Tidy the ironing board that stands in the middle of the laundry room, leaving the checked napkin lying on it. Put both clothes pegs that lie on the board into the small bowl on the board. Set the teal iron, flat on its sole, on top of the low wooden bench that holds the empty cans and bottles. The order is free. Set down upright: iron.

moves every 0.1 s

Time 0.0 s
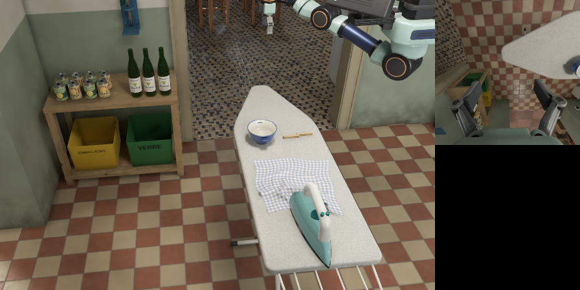C538 R555699718500600500511500401096e609665669

hold
R500498500
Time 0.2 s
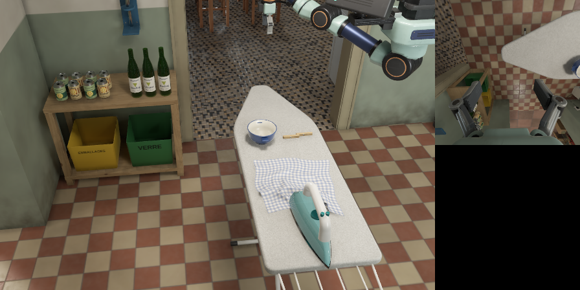C538 R555699718500600500511500401096e609665669

R500491500e500491500
R500483500e500484500
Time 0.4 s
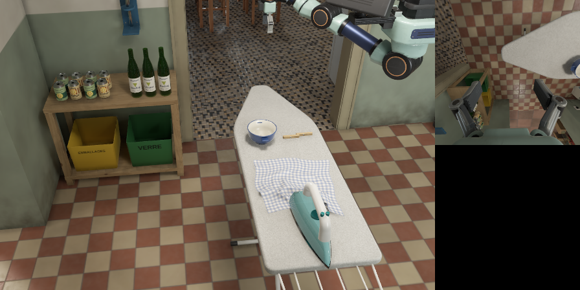C538 R555697718500600500511500401096e609663669

R499475500e501473499
R500472500e502468498
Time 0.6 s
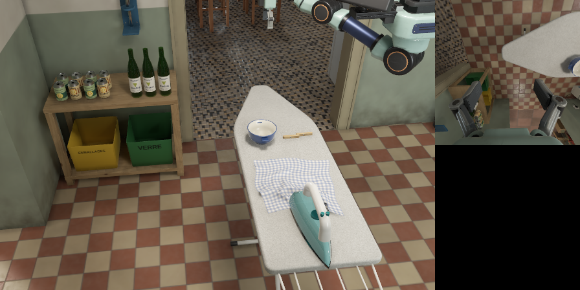C538 R555693718500600500511500401096e609658669

R500472500e501471499
R500474500e500474500
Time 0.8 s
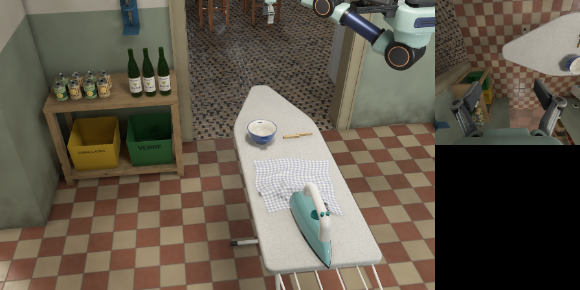C538 R555685718500600500511500401096e609652668

R499477500e500476500
R499477501e500477500
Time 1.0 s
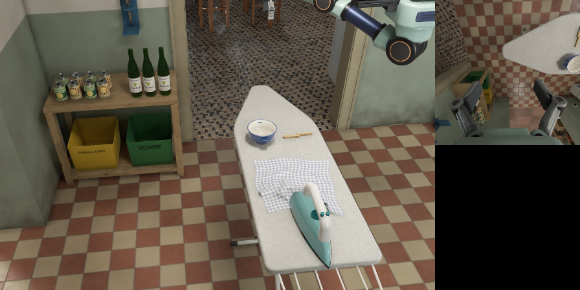C538 R555681718500600500511500401096e609647668

R500482501e498484501
R500489500e497492503
